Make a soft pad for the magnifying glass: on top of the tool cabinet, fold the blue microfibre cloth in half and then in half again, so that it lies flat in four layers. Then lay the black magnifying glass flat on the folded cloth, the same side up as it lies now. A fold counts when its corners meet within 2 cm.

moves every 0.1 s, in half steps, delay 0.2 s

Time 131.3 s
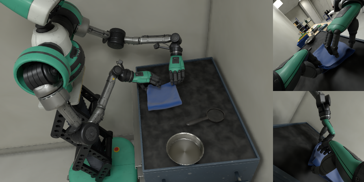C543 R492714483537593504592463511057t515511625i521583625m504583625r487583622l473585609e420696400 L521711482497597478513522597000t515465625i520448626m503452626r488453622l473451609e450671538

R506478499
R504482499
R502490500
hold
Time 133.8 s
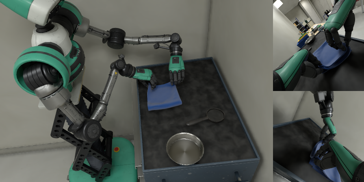C543 R490712482520598502597479512005t515536625i521555626m504556625r487556622l472555609e422696404 L521711482497597478513522597000t515465625i520448626m503452626r488453622l473451609e450671538

R498500500m500494500r500495500l500497500
Rt500508498i499494498m500498499
Rt501515495i498491496m501497497
Rt502520493i498488495m501495497
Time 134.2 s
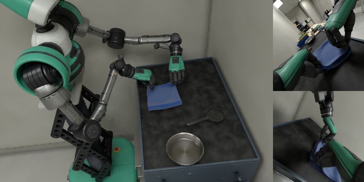C543 R489712482520598502597480512000t515537626i522552626m503551627r487549622l472549609e422696404 L521711482497597478513522597000t515465625i520448626m503452626r488453622l473451609e450671538

Rt502521492i499487495
Rt502520493
R501490494502500498500e505496491 L499490494
R502474484501500496500e506494483 L502474484
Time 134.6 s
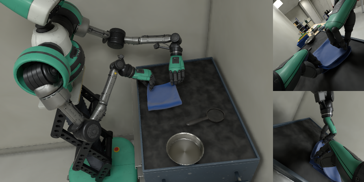C543 R489712482520598502597480512000t515538626i522553626m504551626r487547622l472549609e422696404 L521711482497597478513522597000t515465625i520448626m503452626r488453622l473451609e450671538

R502454469501500494500e507492477 L504454469
R502438459501500492500e506490471 L504438459
R503426455501500490500e508488471 L505426455
R504418457500500488500e513488476 L506418457
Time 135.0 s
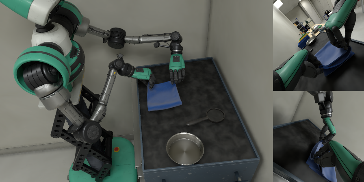C543 R489707479523597503597477511000t515538626i523552626m504551626r487547622l472549609e423695401 L522706479497597478513522597000t515465625i520448626m503452626r488453622l473451609e451670537

R503414463500500488500e518488483 L507414463
R504410471500502488500e525486492 L506410469
R505410477501502490500e531486502 L507408477
R503410481501500490500e534486509 L505410481
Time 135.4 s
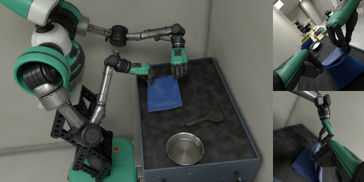C543 R491690470531595504594468511000t515539626i523552626m504551626r487547622l472549609e425693395 L523689470497598478513522597000t515465625i520448626m503452626r488453622l473451609e456664533

R502416488502500490500e537486515 L504416487
R501420496502500490500 L503418493
R500424502501500490500 L502424502e517452506
R501426504499500490500 L503426504e514448514
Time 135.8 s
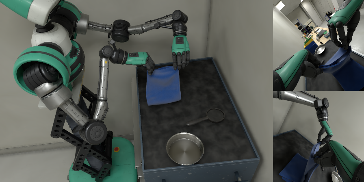C543 R492671466539592505591461510000t515539626i523552626m504551626r487547622l472549609e432689397 L524671465497598478513522597000t515465625i520448626m503452626r488453622l473451609e460655530

R499436506499500492500 L503436506
R499450506501500494500 L501450504
R500468502 L500468502
R500486500 L500484500
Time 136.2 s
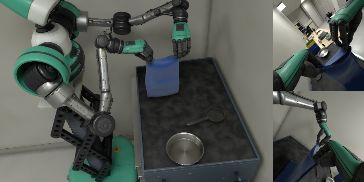C543 R492656467545589505589455510000t515539626i523552626m504551626r487547622l472549609e441685403 L524655466497598478513522597000t515465625i520448626m503452626r488453622l473451609e463645531

hold
hold
hold
hold
